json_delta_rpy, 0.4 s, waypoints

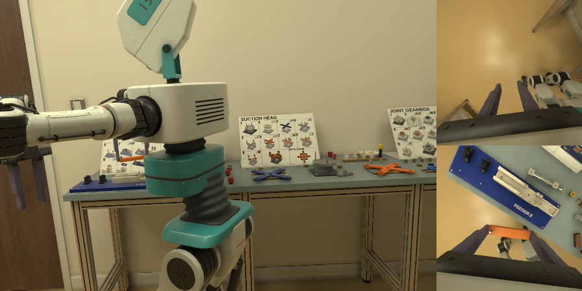R 413 -123 163, 0 0 -100, -61 -79 0, 111. L 288 386 159, 0 0 -100, 1 -100 0, 45. Base. Camera -570 834 434, 49 -85 -18, -87 -49 -5

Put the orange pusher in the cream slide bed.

{"right": {"position": {"x": 0.1, "y": -0.1, "z": 0.0}, "rotation": {"roll": -0.1, "pitch": 0.1, "yaw": 0.0}, "grip": 0.79}, "left": {"position": {"x": 0.4, "y": -0.1, "z": -0.2}, "rotation": {"roll": 0.1, "pitch": -0.1, "yaw": 0.0}}, "base": {"forward": 31.5, "left": -4.1, "turn_left": -13.1}}
